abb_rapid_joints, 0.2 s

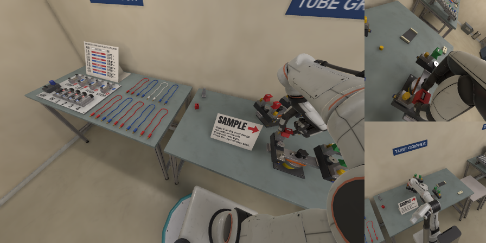R joints 1 -4 108 -65 93 70, 501 -140 200, 0 2 -100, 0 -100 -2, 16, tips 22 40 176, 22 90 178, 10 64 89, -15 61 80, -31 59 72. Torso joints 400. Base. Camera 13 185 643, 61 25 -76, 38 -93 0
MoveAbsJ [1.4,-4.3,108.5,-64.9,93.1,69.6], vmax, fine, tool0;
g_MoveTo 15.5;
Set_thumb [22.1,40.4,176.5];
Set_index [21.9,90.5,178.1];
Set_middle [9.6,64.0,89.3];
Set_ring [-14.7,60.6,79.8];
Set_little [-31.2,59.2,72.4];
Set_torso [399.8];
Set_base [0.0,0.0,0.0];

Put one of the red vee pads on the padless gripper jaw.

MoveAbsJ [1.5,-4.5,108.0,-65.0,93.7,68.9], vmax, fine, tool0;
g_MoveTo 21.0;
Set_thumb [22.1,35.4,176.5];
Set_index [21.9,95.5,178.1];
Set_middle [9.6,63.0,91.3];
Set_ring [-14.2,60.2,80.2];
Set_little [-30.3,58.7,72.8];
